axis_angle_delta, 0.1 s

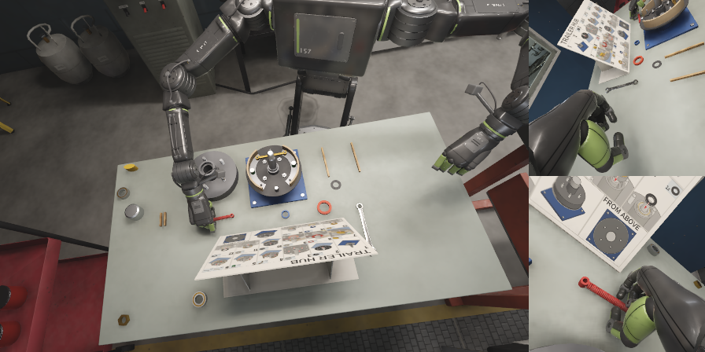R 614 -250 845, 2 6 -100, 89 45 4, 4, tips 18 33 105, 18 62 106, 6 43 68, -10 40 60, -21 40 55. L 320 403 1016, 0 1 -100, -77 64 0, 8, tips 17 -31 106, 18 -64 107, 6 -43 74, -10 -40 66, -22 -39 60. Base. Camera 763 86 1761, -35 -21 -91, -27 95 -11

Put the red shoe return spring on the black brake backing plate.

right position: 0.0 0.0 0.0; rotation: 0.98 -0.16 -0.12 0.1; gripper: 0.1; thumb: 0.0 0.3 0.1; index: 0.0 -0.3 0.1; middle: 0.0 0.0 0.6; ring: 0.0 0.0 0.6; little: 0.0 -0.1 0.5
left position: 0.0 0.0 0.0; rotation: -0.49 0.20 0.85 0.1; gripper: 0.8; thumb: 0.0 0.0 0.0; index: 0.0 0.0 0.0; middle: 0.0 0.0 -0.1; ring: 0.0 0.0 0.0; little: 0.0 0.0 0.0
base: 0.0 0.0 0.0
